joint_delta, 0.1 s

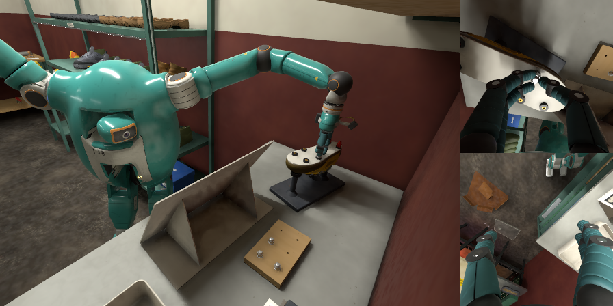R joints -5 147 35 84 -36 101 114, 365 -305 468, 0 0 -100, 0 100 0, 126, tips 0 -75 146, 12 74 147, -12 74 147. L joints 92 132 -101 83 -70 83 -66, 175 716 204, 0 0 -100, 84 -54 0, 5, tips 0 12 144, 12 -9 146, -12 -10 145. Torso joints 478. Base. Camera 850 334 600, -86 8 -51, 7 100 4

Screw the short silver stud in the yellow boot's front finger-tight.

R498501500499501499499500 L495498545494496540490508t500505500i500495500m500496500 B500500500
